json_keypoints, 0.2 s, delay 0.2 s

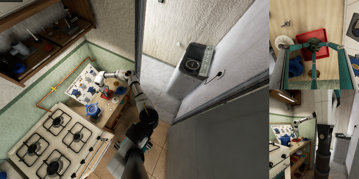R 625 -260 842, 0 0 -100, 91 -42 0, 41, tips 0 -27 199, 24 13 199, -23 13 199. Base. Camera 19 -59 1986, 28 -36 -89, -78 -62 0
{"arm": {"points": [624.9, -259.5, 961.6, 597.7, -247.2, 841.4, 652.9, -272.8, 841.7], "thumb": [0.0, -26.9, 199.2], "index": [23.7, 13.3, 199.2], "middle": [-22.9, 13.2, 198.9]}, "base": [0.0, 0.0, 0.000]}

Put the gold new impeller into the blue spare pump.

{"arm": {"points": [625.8, -274.4, 999.8, 600.5, -263.1, 879.1, 653.3, -293.7, 880.6], "thumb": [0.0, -26.6, 199.1], "index": [23.7, 13.5, 199.1], "middle": [-23.0, 13.2, 198.8]}, "base": [0.1, -0.1, 0.000]}
